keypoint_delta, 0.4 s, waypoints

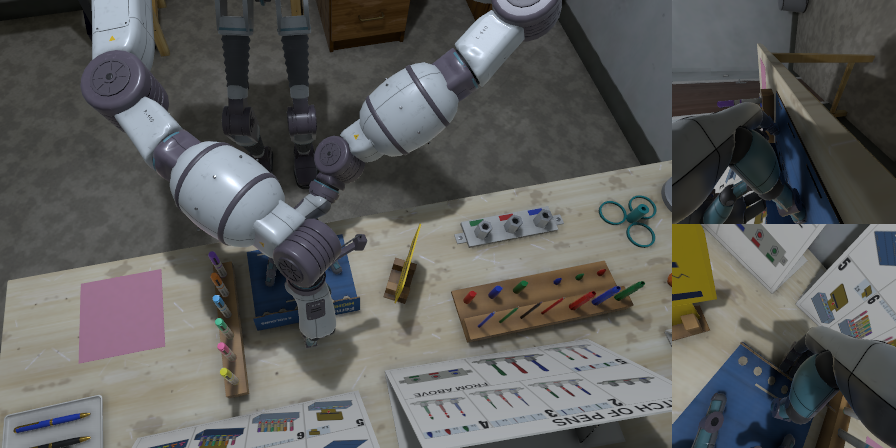R -49 951 282, -22 89 39, 18 43 -88, 50, tips 21 23 153, 30 94 155, 6 93 155. L -64 973 360, 17 56 -81, 98 0 21, 86, tips 21 13 152, 21 -131 152, 8 -55 93. Base. Camera 987, 1 90 44, 100 -1 0

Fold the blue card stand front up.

R499496504501501494496493517t500500500i500497500m501497499 L500511499485503498514502504t516493502i506502501m500500500
